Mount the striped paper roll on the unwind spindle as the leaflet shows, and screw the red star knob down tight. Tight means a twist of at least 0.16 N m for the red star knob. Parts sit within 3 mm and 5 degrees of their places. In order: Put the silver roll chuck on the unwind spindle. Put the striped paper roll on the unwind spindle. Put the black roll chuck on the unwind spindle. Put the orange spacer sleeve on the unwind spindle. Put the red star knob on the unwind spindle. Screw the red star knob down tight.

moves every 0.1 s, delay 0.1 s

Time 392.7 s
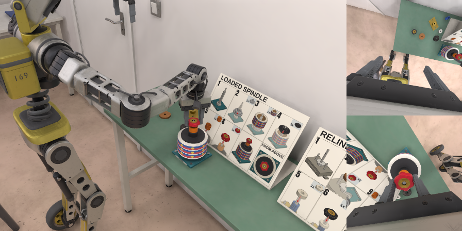C536 R522685491500600500400500496047e475631436 L451610576500600500563500423110e387572606

R500501500500553500500
R500501500500553500500
R500501500500553500500
R500501500500553500500e500497499
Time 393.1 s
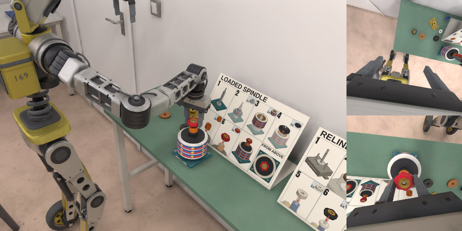C536 R522685491500600500421500561047e475632436 L451610576500600500563500423110e387572606

R500501500500553500500
R500501500500553500500
R500501500500552500500
R500501500500552500500
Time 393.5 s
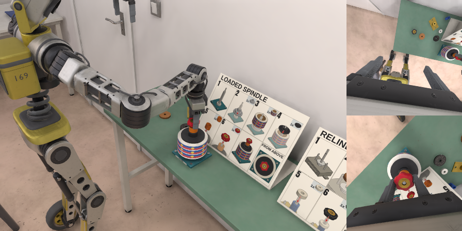C536 R522685491500600500498500600047e475631436 L451610576500600500563500423110e387572606

R500501500500553500500
R500501500500553500500
R500501500500553500500
R500501500500553500500
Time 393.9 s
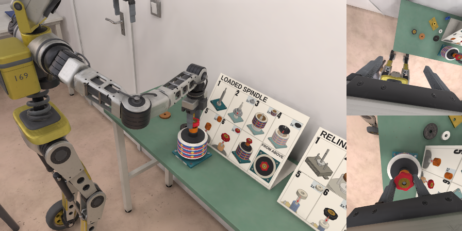C536 R522685491500600500570500571047e475632437 L451610576500600500563500423110e387572606

R500501500500553500500
R500501500500553500500
R500500500500552500500
R500500500500549500500
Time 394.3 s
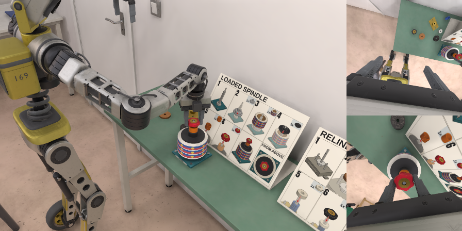C536 R522685491500600500600500510047e475633437 L451610576500600500563500423110e387572606

R500500500500531500500
hold
hold
R500500500500500500500
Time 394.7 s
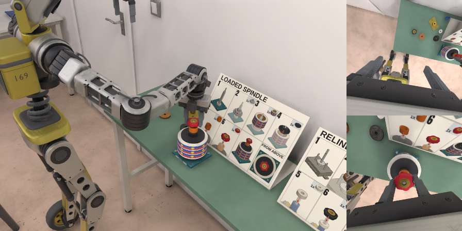C536 R522685491500600500593500464047e475633437 L451610576500600500563500423110e387572606

R500500500500500500514
R500500500500500500512
hold
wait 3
R500500500500496500500
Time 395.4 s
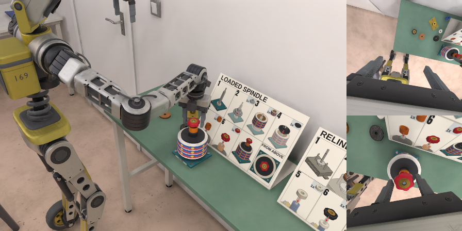C536 R522685491500600500593500464059e475633437 L451610576500600500563500423110e387572606

R500500500500478500500
R500500500500458500500e500494498
R501500500500449500500
R501500500500447500500
